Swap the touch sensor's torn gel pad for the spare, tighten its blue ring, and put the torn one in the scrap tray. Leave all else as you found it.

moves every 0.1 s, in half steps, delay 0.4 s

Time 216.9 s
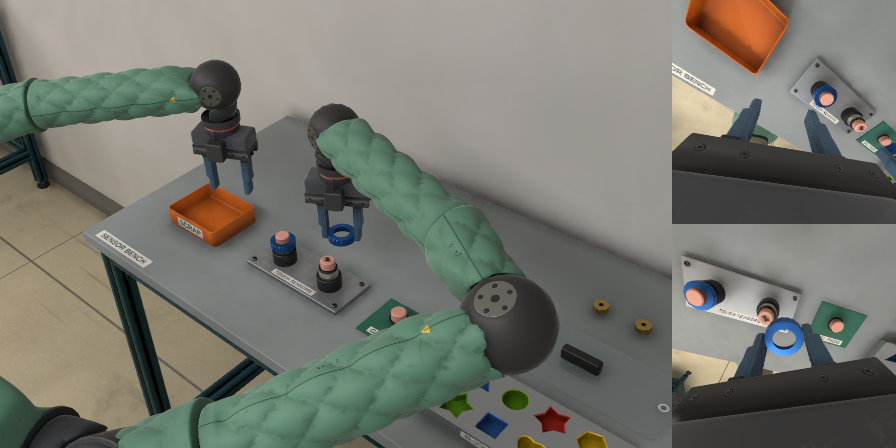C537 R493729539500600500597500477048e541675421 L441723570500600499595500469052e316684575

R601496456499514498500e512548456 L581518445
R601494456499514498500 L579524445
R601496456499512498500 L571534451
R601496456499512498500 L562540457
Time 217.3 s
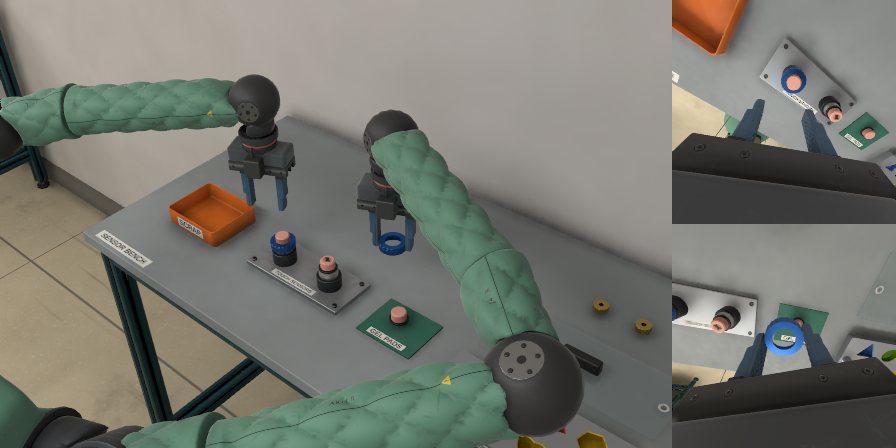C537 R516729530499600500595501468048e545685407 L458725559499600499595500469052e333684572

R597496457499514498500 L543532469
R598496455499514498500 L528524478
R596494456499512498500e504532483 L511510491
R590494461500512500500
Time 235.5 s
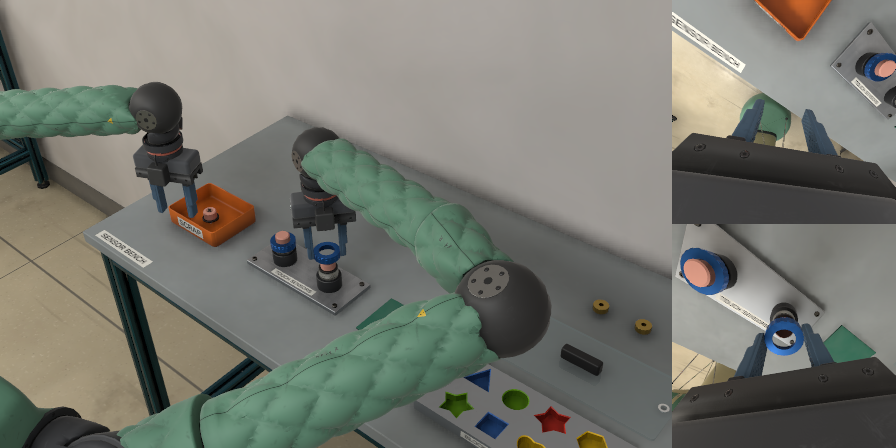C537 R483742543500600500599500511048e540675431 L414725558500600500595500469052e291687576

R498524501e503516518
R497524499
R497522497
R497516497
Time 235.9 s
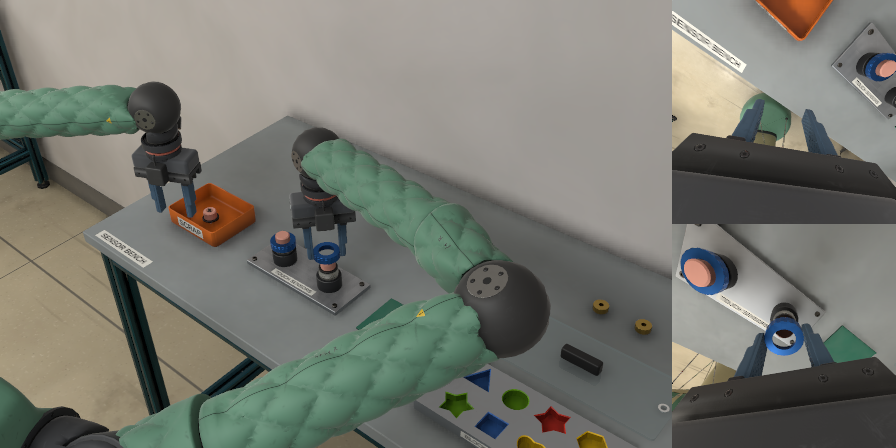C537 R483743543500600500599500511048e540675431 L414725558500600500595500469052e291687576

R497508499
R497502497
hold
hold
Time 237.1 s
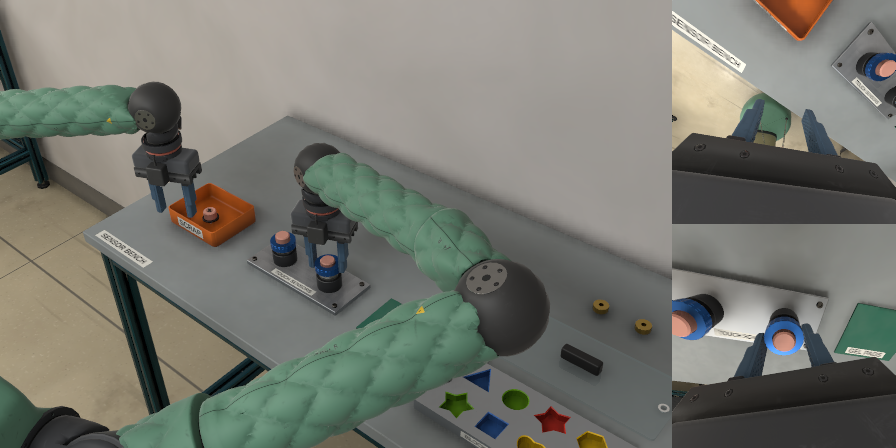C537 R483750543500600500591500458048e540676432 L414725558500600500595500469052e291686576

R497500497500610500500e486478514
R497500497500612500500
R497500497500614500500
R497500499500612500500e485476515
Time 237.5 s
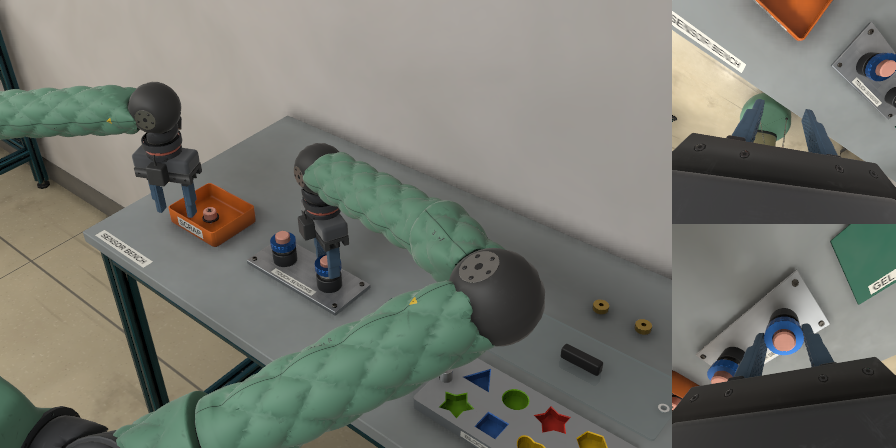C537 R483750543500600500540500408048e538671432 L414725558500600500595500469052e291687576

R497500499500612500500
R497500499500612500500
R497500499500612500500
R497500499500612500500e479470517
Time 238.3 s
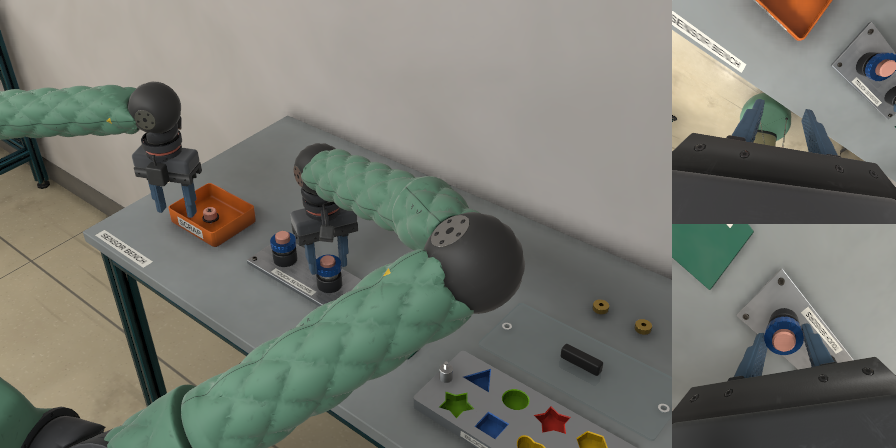C537 R483750543500600500402500478048e531657432 L414725558500600500595500468052e291687576

R497500499500612500500
R497500499500608500500e465462521
R497500499500596500500e494498516
R497500499500578500500e524532510
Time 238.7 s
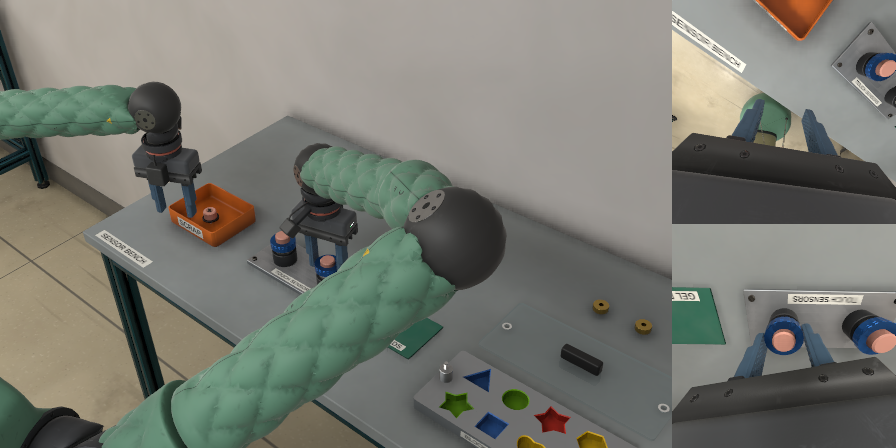C537 R483750543500600500412500548048e525649433 L414725558500600500595500469052e291687576

R499500498500552500500e522530510
R497500499500530500514
R497500499500516500500
hold
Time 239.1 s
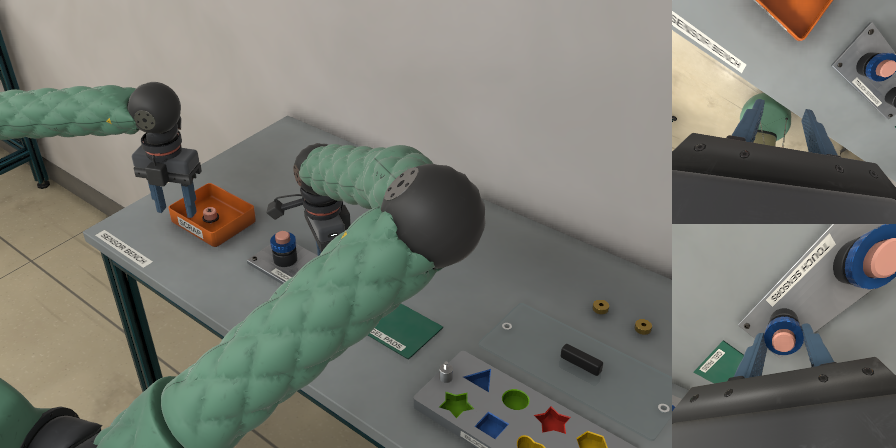C537 R483750543500600500477500597048e520642434 L414725558500600500595500469052e291687576

hold
R498496496500494500500
R497496497500464500500
R497496499502430499500
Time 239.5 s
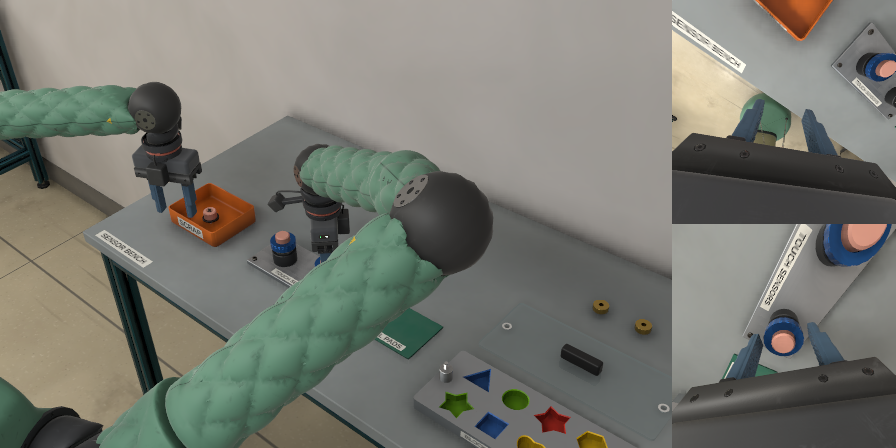C537 R483751543500600500498500600062e522644434 L414725558500600500595500469052e291687576

R498496501502406499500
R499496498500392500500
R497496499500386500500
R497496499500388500500e529550512
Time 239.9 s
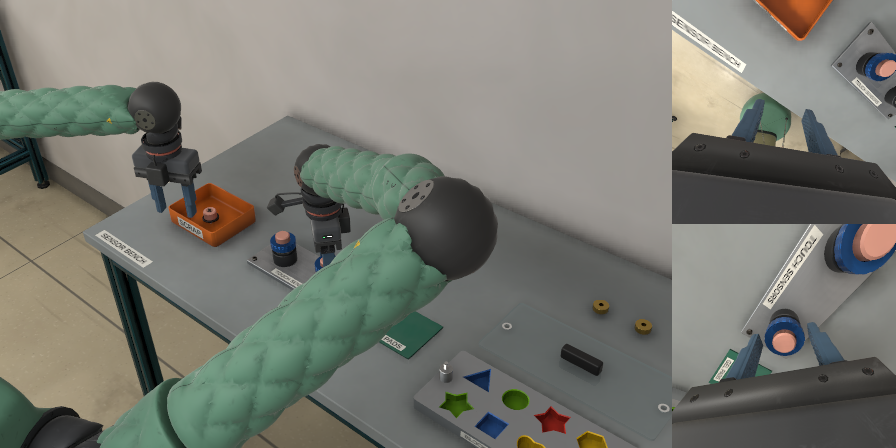C537 R483751543499600500480500598062e523646433 L414725558500600500595500468052e291687576

R497496499499388498500
R497498499500388500500
R497496499500386500500
R497496497500386500500e518540512
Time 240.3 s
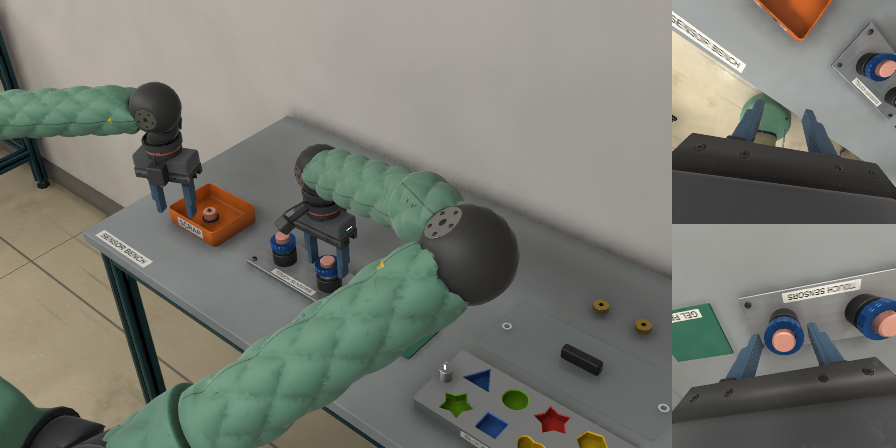C537 R483750543499600500416499555062e529654432 L414725558500600500595500468052e291687576

R497496497500390500500
R499498498500388500500
R497496499500386500500
R496496500500388500500e514532512
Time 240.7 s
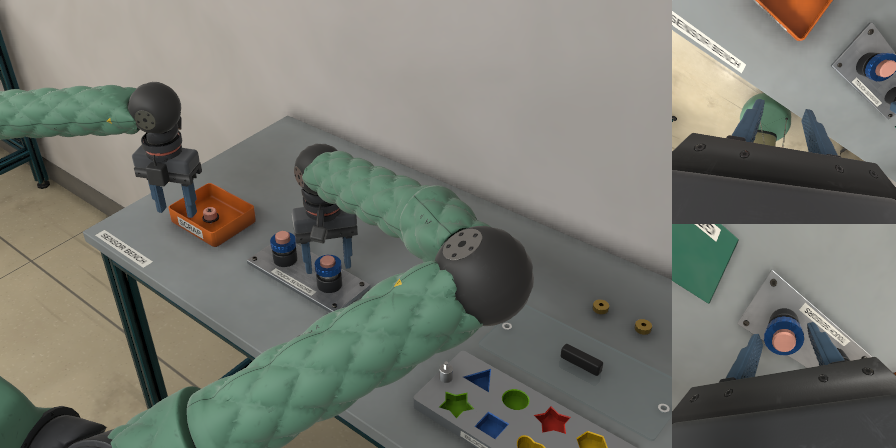C537 R483750543500600500401500485062e534663432 L414725558500600500595500469052e291687576

R497496499502388499500
R499498498500390500500
R497496499500388500500e508526514
R497496499500388500500
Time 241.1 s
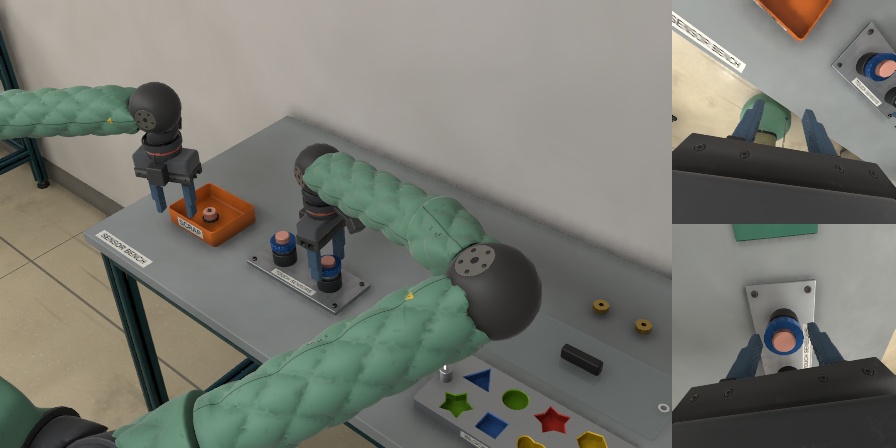C537 R483750543500600499453499411062e537669432 L414725558500600500595500468052e291687576

R497498499500388500500
R497496499500388500500e507524512
R497496499500390500500
R497496499500392500500
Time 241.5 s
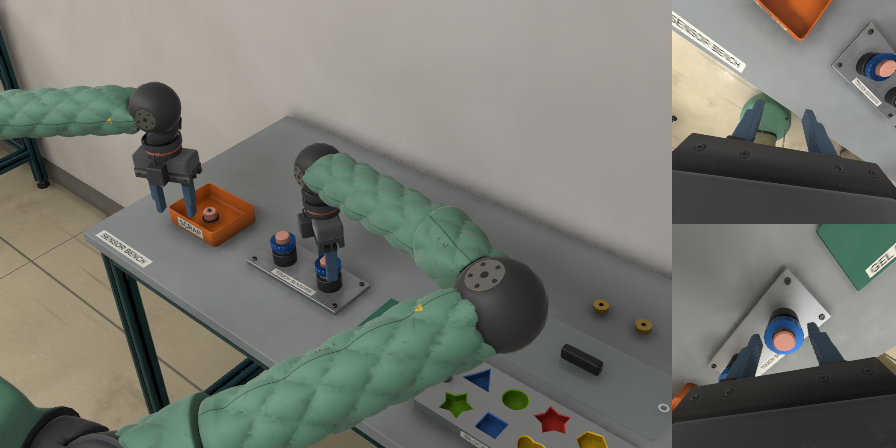C537 R483750543500600500524500403062e539674432 L414725558500600500595500469052e291687576

R497496499502408499500e495492509
R497496497500432500500
R497494497500462500500
R497498499500488500500
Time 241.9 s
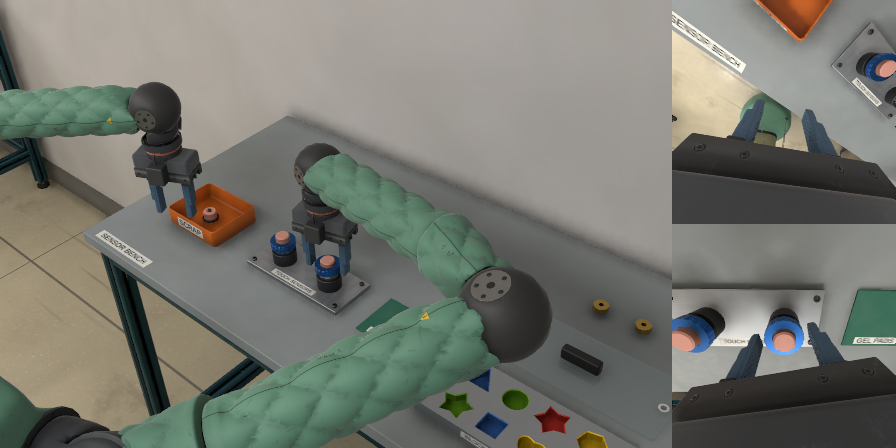C537 R483750543500600499592500461062e541679432 L414725558500600500595500469052e291687576

hold
R499498498500500500473
hold
R497496499
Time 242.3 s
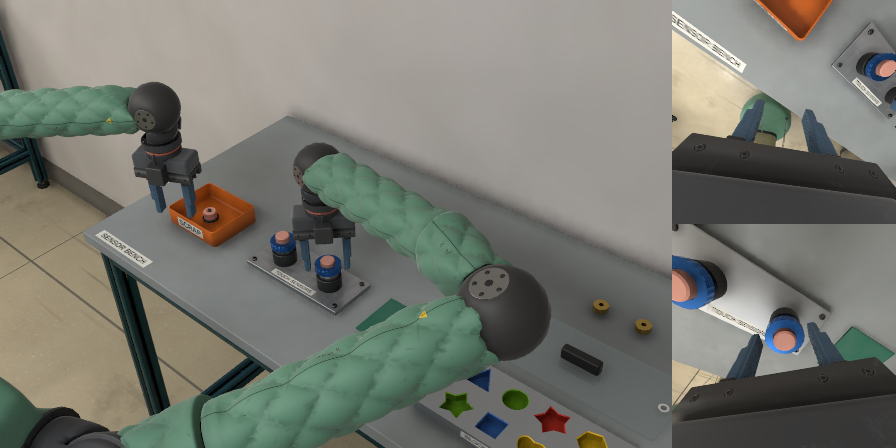C537 R483750543500600500600500502062e541678432 L414725558500600500595500469052e291687576

hold
hold
hold
hold
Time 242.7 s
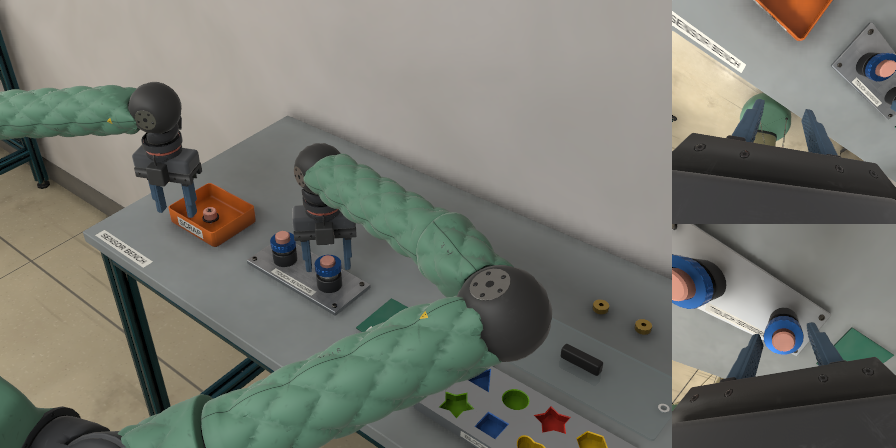C537 R483750543500600500600500503050e541678432 L414725558500600500595500469052e291687576

hold
R497496499500536500500
R497496499500574500500
R497496499500596500500
R497496499500604500500
R497496499500610500500e491482510
R497496499500612500500
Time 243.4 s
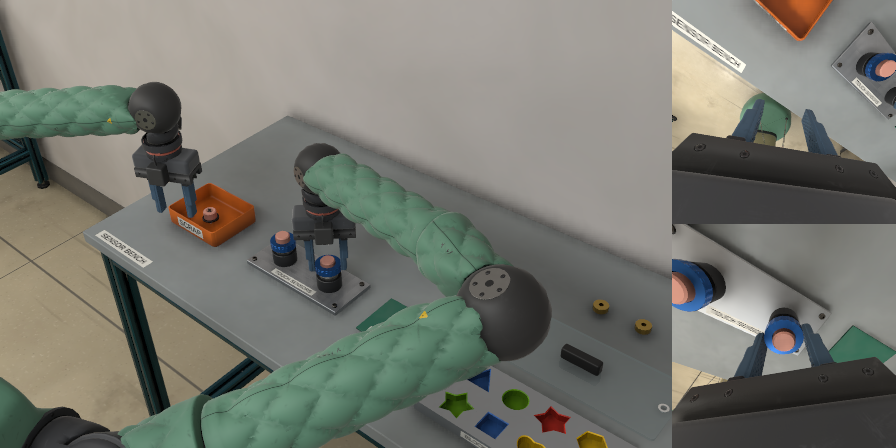C537 R483750543500600500600500492048e540677432 L414725558500600500595500469052e291687576

R497496499500612500500
R497496499500610500500e488478512
R497496499500612500500
R499496498500610500500
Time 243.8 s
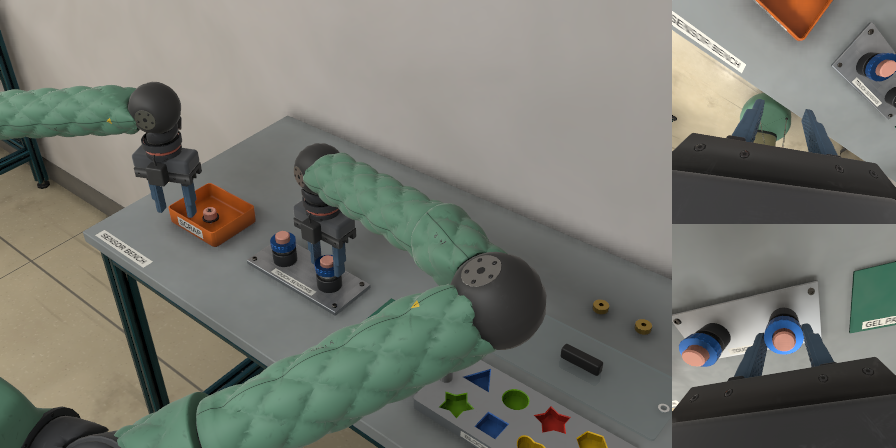C537 R483750543500600500567500426048e538672432 L414725558500600500595500469052e291687576

R499496498500610500500e485474515
R499496498500610500500
R499496498500612500500
R497496497500614500500e477470518
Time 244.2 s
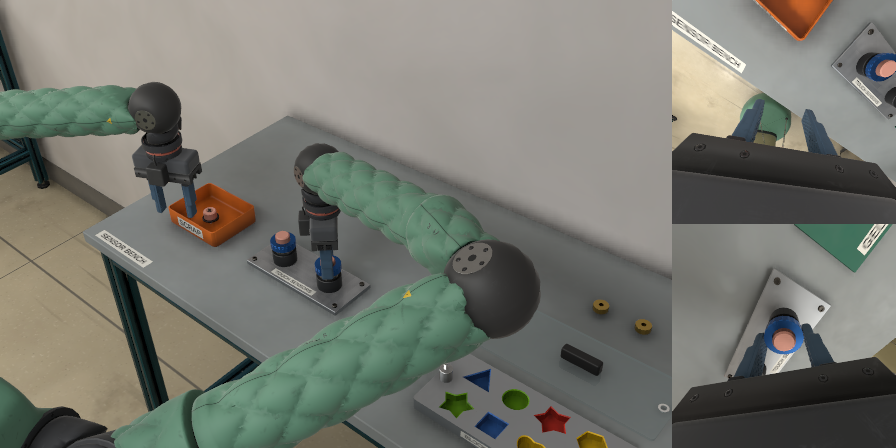C537 R483750543500600500491500400048e536667432 L414725558500600500595500469052e291687576

R497496497500612500500
R497496497498610501500
R497496497498612501500
R497496497500612500500
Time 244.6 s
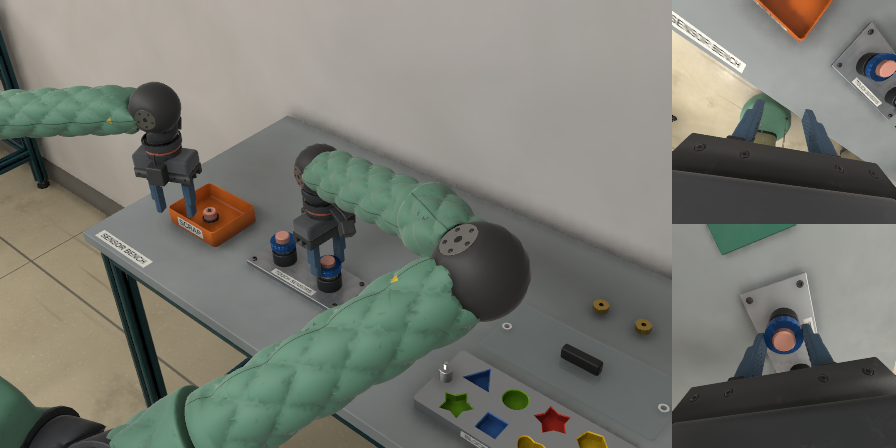C537 R483750543500600500427500431048e532660432 L414725558500600500595500469052e291686576

R497496497500612500500
R497496497498612501500
R497496497500610500500
R497496497500608500500e464462524
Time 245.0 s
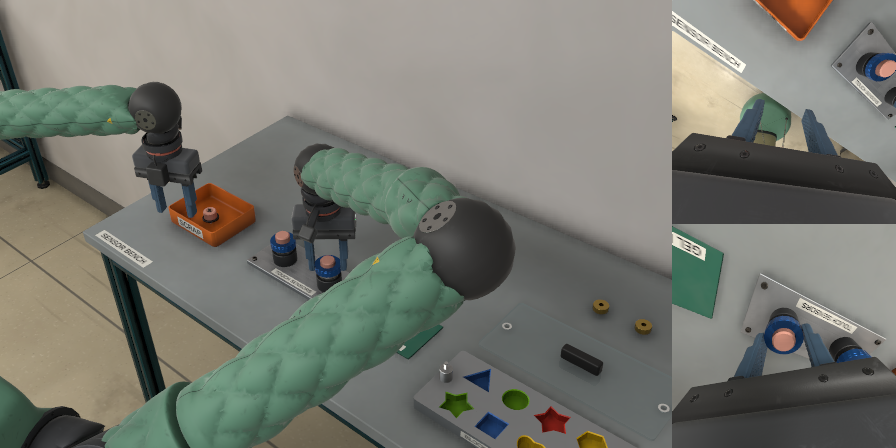C537 R483750543500600500401500517048e527651432 L414725558500600500595500468052e291687576

R497496497500594500500e496500517
R497496497500576500500e525534509
R497496497501552502500e535548507
R497496497500530500514e531542511
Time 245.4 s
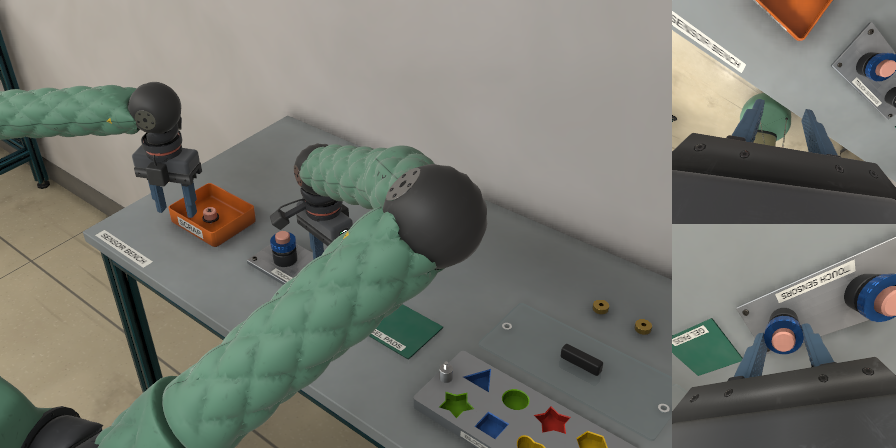C537 R483750543500600500447500585048e518640434 L414725558500600500595500469052e291687576

R495496498500514500500
hold
hold
R498498501500494500500
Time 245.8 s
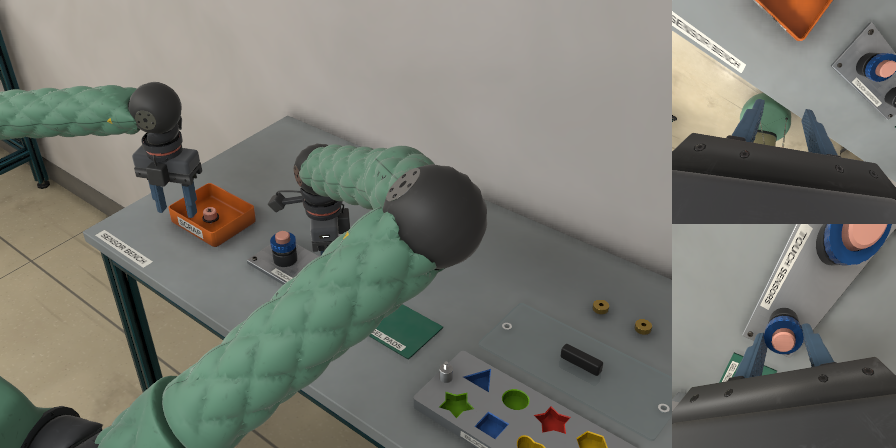C537 R483750543500600500500500600048e520643433 L414725558500600500595500469052e291687576

R500498500500464500500
R499498498500430500500
R499496498500404500500
R497496499500392500500
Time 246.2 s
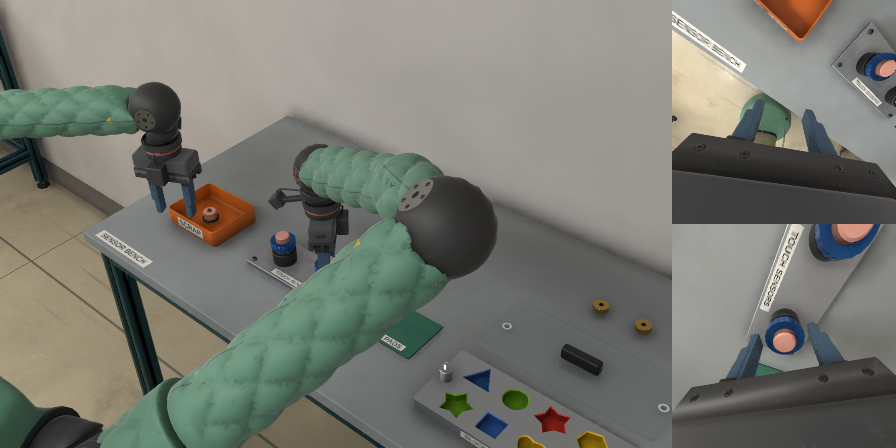C537 R483750543500600500507500600062e523645433 L414725558500600500595500468052e291686576

R497496499500388500500e531552511
R497498497500388500500
R497498499500388500500
R497496499500388500500
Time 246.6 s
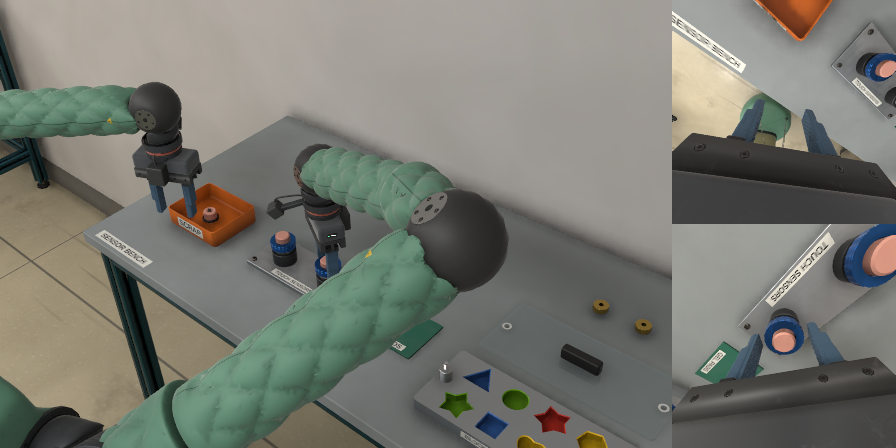C537 R483750543500600500463500593062e527651432 L414725558500600500595500469052e291687576

R497496499500388500500e518540512
R497498497500388500500
R497498499500388500500
R497496499500390500500e512530514
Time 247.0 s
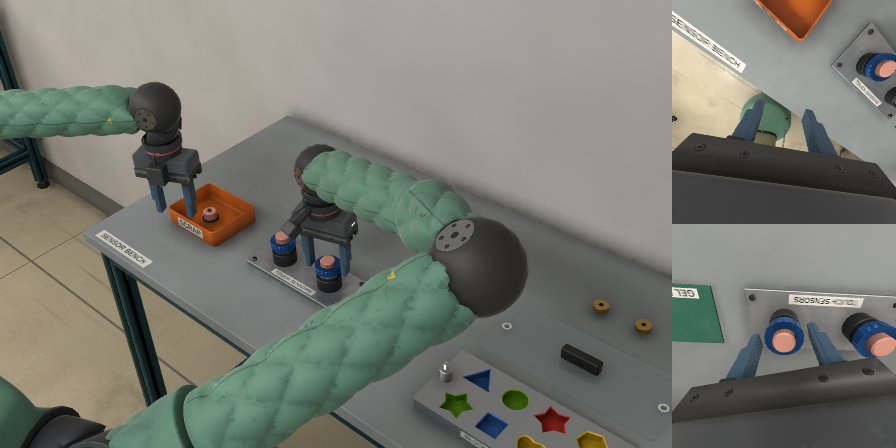C537 R483750543500600500406500535062e532660432 L414725558500600500595500469052e291686576

R497496499500388500500
R499498498500390500500
R497498499502390499500e509528511
R497496499502386499500
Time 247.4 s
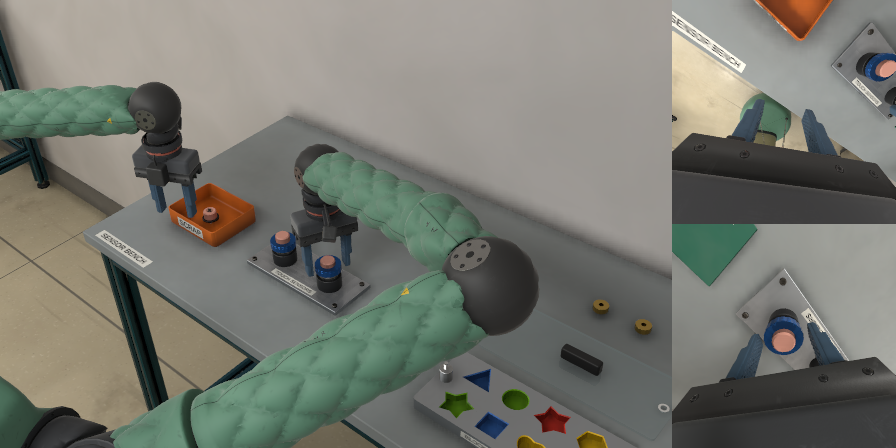C537 R483750543500600500407500463062e536667432 L414725558500600500595500469052e291687576

R497496499500386500500e508528514
R497496499500390500500
R497498499500388500500
R497496497500388500500e507524512
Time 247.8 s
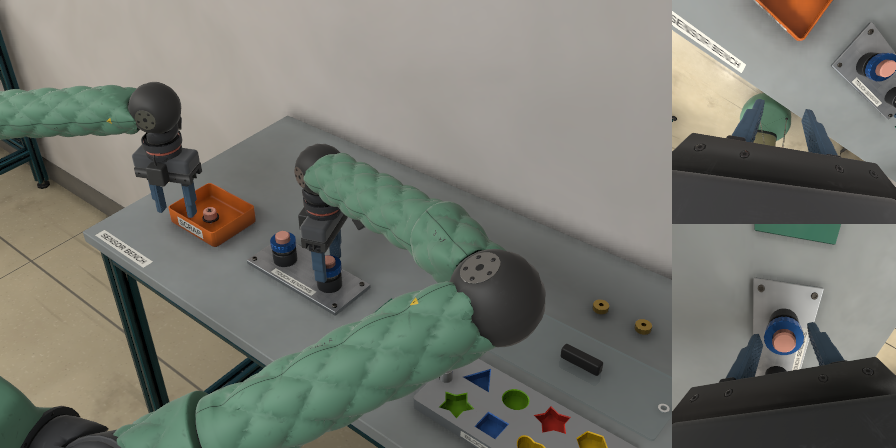C537 R483750543500600500473500404062e539672432 L414725558500600500595500469052e291687576

R497496499502390499500
R497498499502392499500
R497496499500408500500e494488511
R497496499500432500500
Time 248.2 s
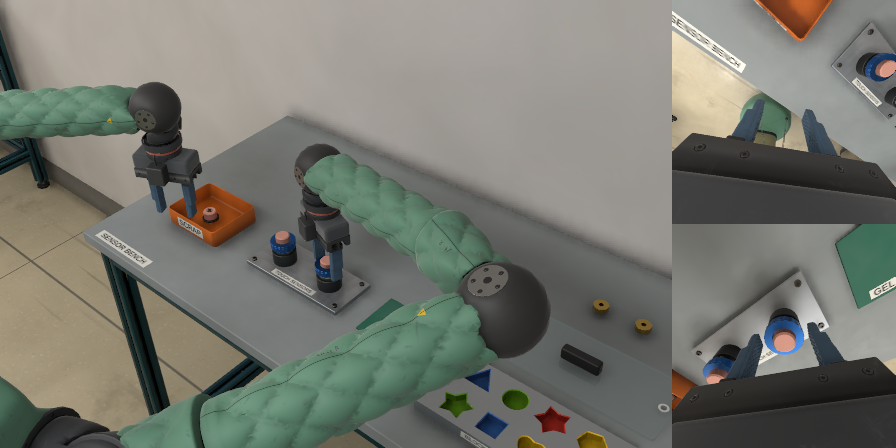C537 R483750543500600500554500416062e540677432 L414725558500600500595500469052e291687576

R497494499500462500500
hold
R499498498500498500500
R497498499500500500473
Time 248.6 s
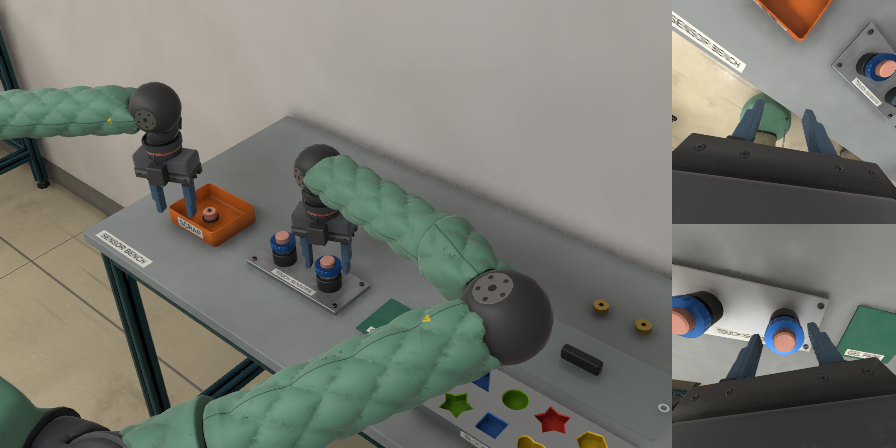C537 R483750543500600500595500470062e541679432 L414725558500600500595500469052e291687576

hold
hold
hold
hold
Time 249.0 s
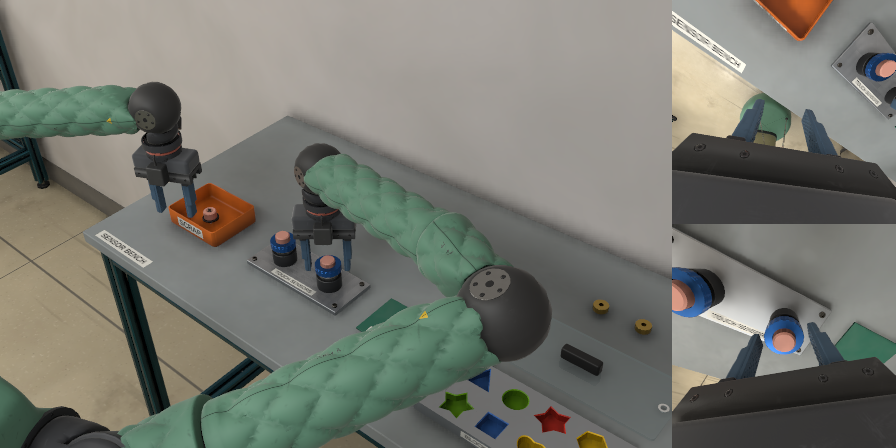C537 R483750543500600500600500494062e541678432 L414725558500600500595500469052e291687576

hold
R497496499500536500500
R497496499500574500500
R497496499500596500500
R497496499500606500500e491484510
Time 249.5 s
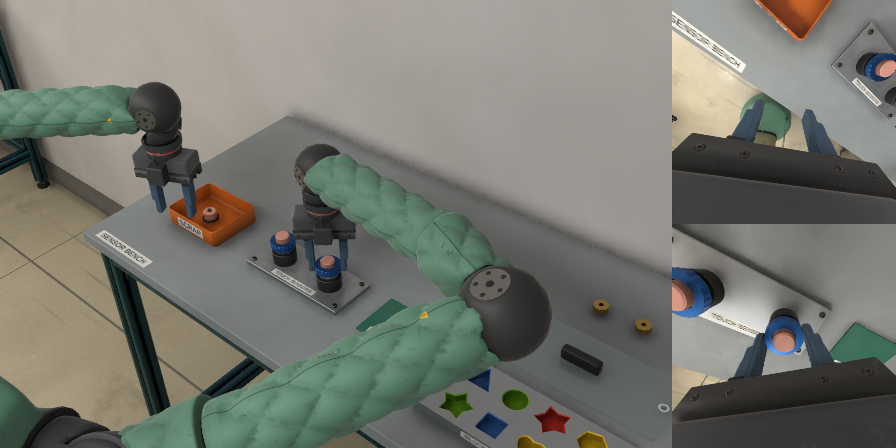C537 R483750543500600500600500494048e541678432 L414725558500600500595500468052e291687576

R497496499499610498500
R497496499499612498500e490482513
R497496499500612500500
R497496499500610500500
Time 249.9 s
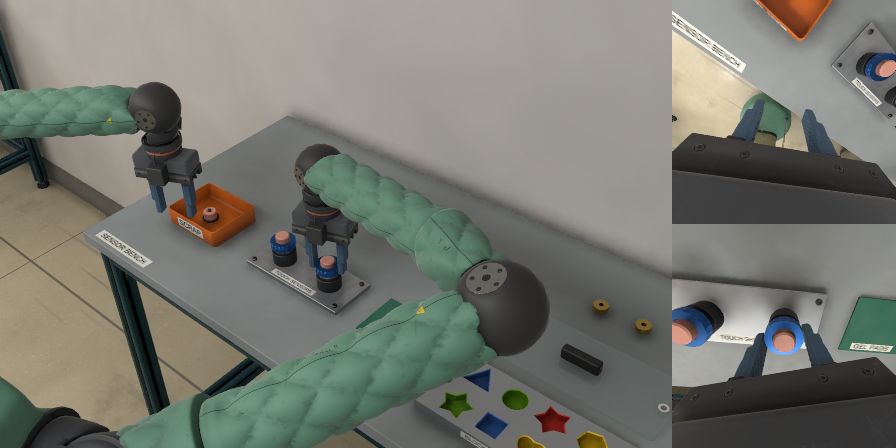C537 R483750543499600500587500451048e539675432 L414725558500600500595500468052e291687576

R497496499499612498500
R497496499500610500500e486476514
R497496499500612500500
R497496499500614500500
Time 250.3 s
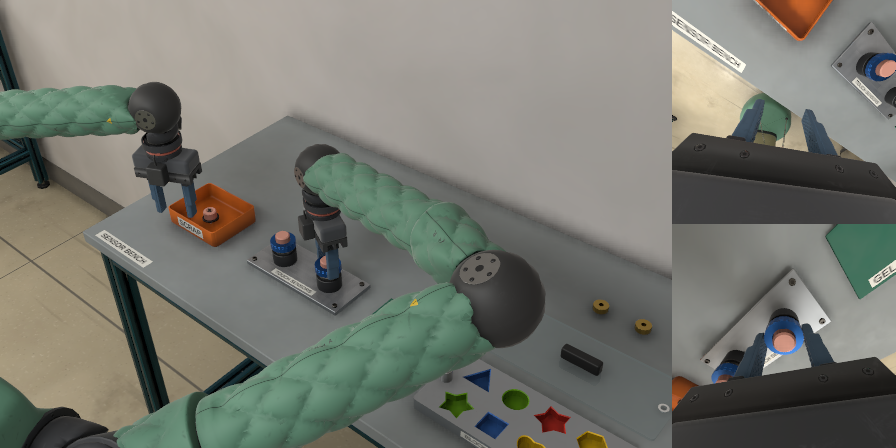C537 R483750543499600500524500403048e538671431 L414725558500600500595500469052e291687576

R497496499500614500500e482472514
R497496499500610500500
R497496499500608500500
R497496499500610500500
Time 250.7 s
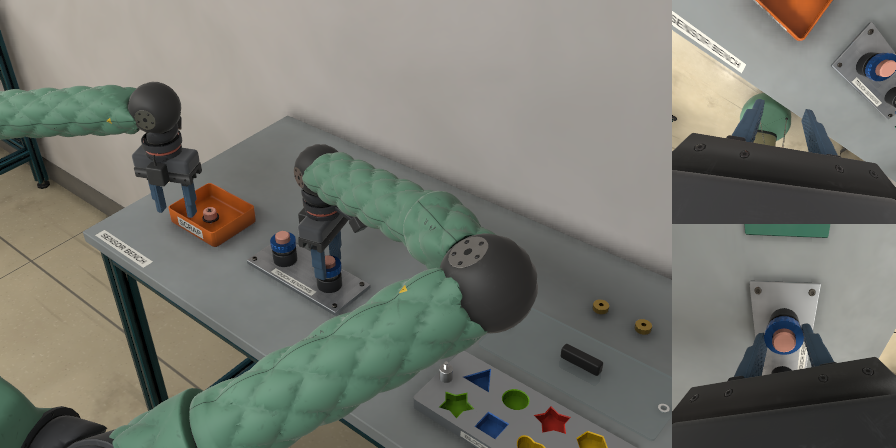C537 R483751543500600500445500417048e535664432 L414725558500600500595500469052e291687576

R497496499500612500500
R497496499500610500500e474466520
R497496499500612500500
R497496499500612500500
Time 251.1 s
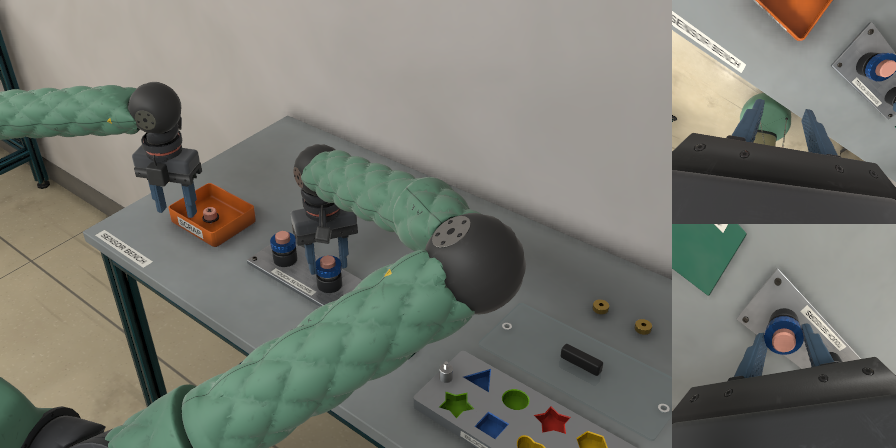C537 R483751543500600500403500475048e530657432 L414725558500600500595500469052e291687576

R497496499500612500500
R497496499500608500500
R497496499500594500500e494496516
R497496499500574500500e529538507
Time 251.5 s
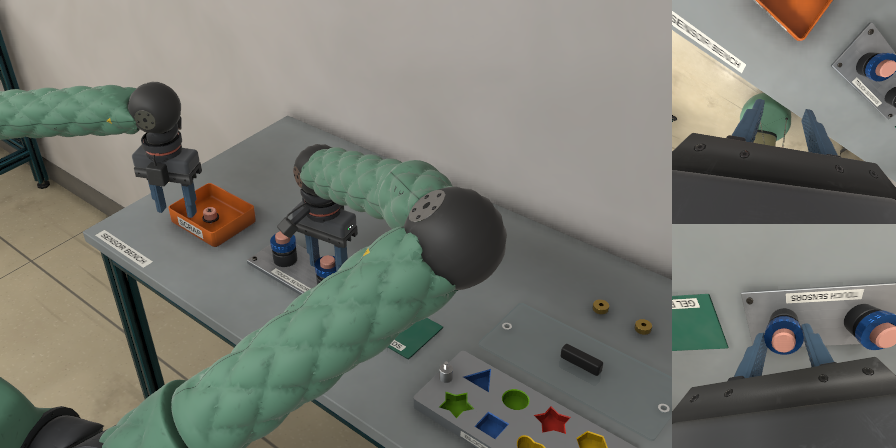C537 R483751543500600500422500562048e524648433 L414725558500600500595500469052e291687576

R497496499500552500500e539552505
R497496499500530500514e532544508
R497496499500514500500
hold
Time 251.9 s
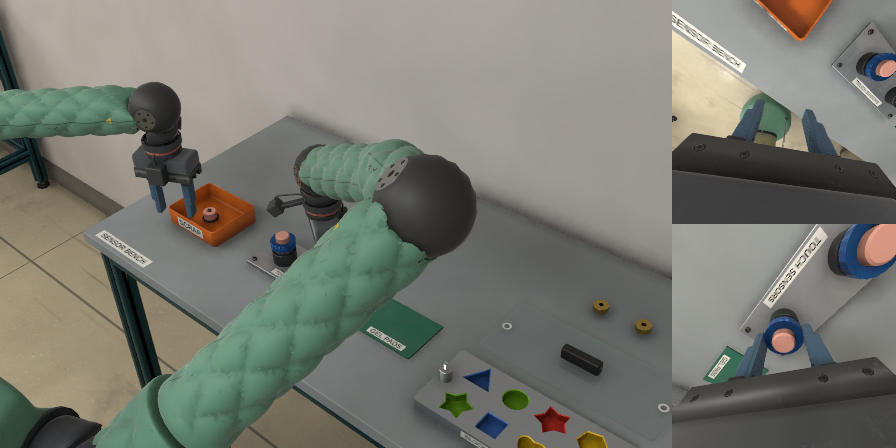C537 R483751543500600500488500599048e518640435 L414725558500600500595500468052e291687576

hold
R497496497500494500500
R499496498500464500500
R499498498501430502500
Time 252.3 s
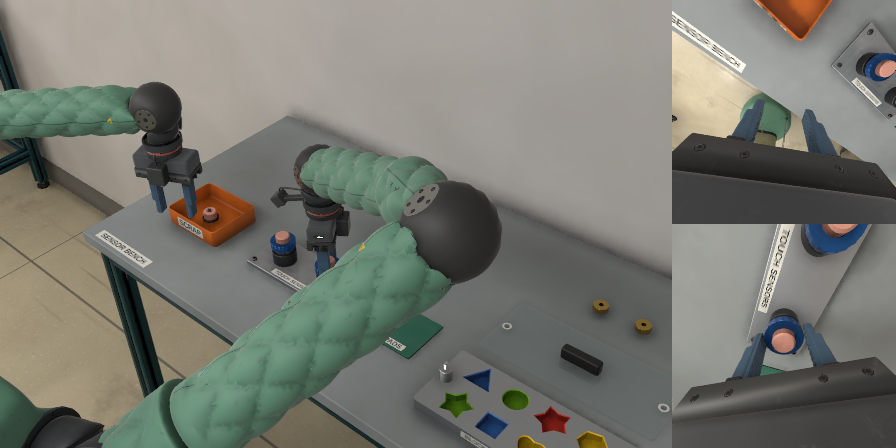C537 R483751543500600500515500599061e524647433 L414725558500600500595500469052e291687576

R497498499501406502500
R497498499500394500500
R497496499500388500500e528548510
R497496499500390500500
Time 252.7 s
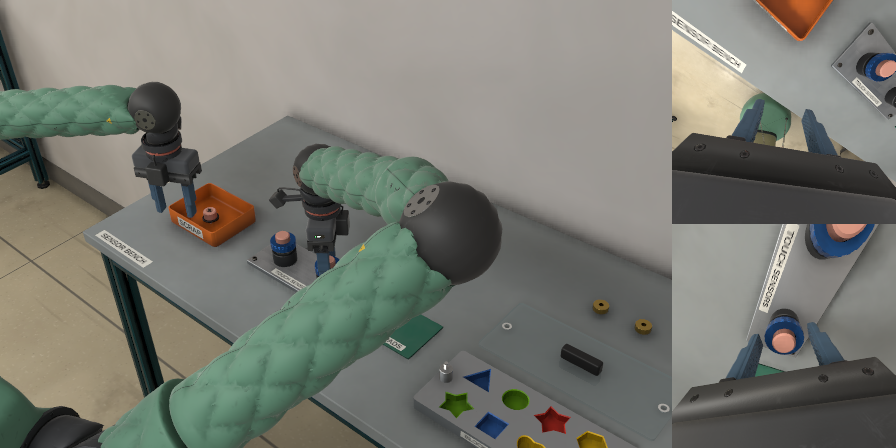C537 R483751543500600500511500599062e525648433 L414725558500600500595500469052e291687576

R497498497500386500500
R497498499502390499500
R497498499500390500500e518540512
R497496499500390500500
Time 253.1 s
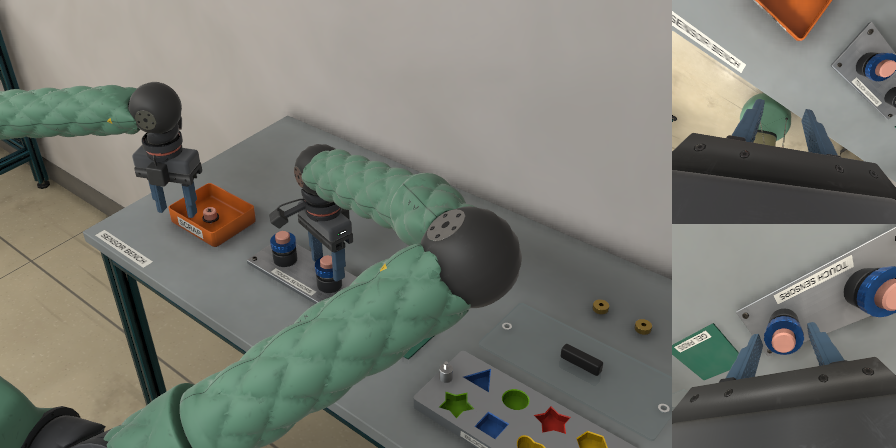C537 R483751543500600500443500582062e531657432 L414725558500600500595500468052e291687576

R499498498500386500500
R497496499500390500500
R497496497500386500500e511530515
R497496499502386499500
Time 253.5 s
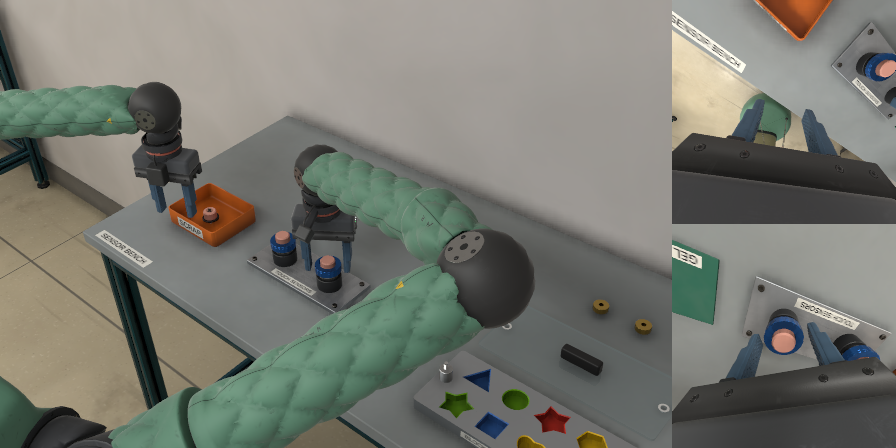C537 R483751543500600500400500504062e535665432 L414725558500600500595500469052e291687576

R499498498502390499500e510530513
R497496499500388500500
R497498499500388500500
R497496499500386500500e507524512
